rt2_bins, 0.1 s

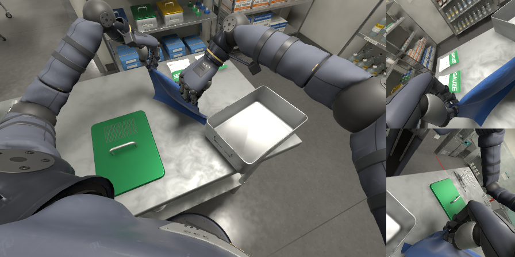R 463 167 138, 5 21 -98, -90 44 5, 0, tips 15 38 125, 22 50 126, 4 49 127, -13 47 121, -28 49 109. L 557 362 148, 3 -1 -100, -90 44 -3, 0, tips 15 -33 124, 22 -46 124, 4 -45 124, -12 -47 122, -28 -49 109. Camera 116 27 540, 51 21 -83, 38 -93 0

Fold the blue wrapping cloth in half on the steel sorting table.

0 122 131 124 128 128 131 255 128 128 128 128 128 128 128 128 128 128 128 128 128 128 128 119 133 123 128 128 131 255 128 128 128 128 128 128 128 128 128 128 128 128 128 128 128
